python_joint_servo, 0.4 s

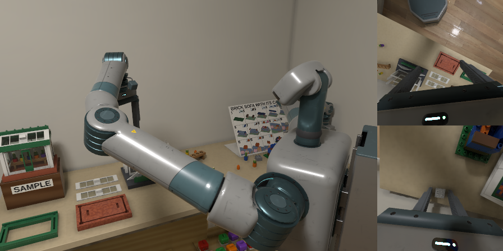R joints 103 58 105 62 -109 -71 0, 154 -926 814, 0 0 -100, 90 -44 0, 52. L joints 112 16 -83 67 105 -110 55, 668 82 1164, 0 0 -100, 0 100 0, 128. Torso joints 627. Base. Camera -84 763 1561, 53 -77 -35, -83 -55 -2
right.servo_j([1.790, 1.021, 1.838, 1.080, -1.894, -1.233, -0.007])
right.gripper.move(0.052)
left.servo_j([1.951, 0.277, -1.445, 1.175, 1.834, -1.914, 0.966])
left.gripper.move(0.128)
torso.move(0.627)
base.move(0.000, 0.000, 0.000)

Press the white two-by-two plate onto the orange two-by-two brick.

right.servo_j([1.787, 1.021, 1.838, 1.079, -1.896, -1.235, -0.005])
right.gripper.move(0.021)
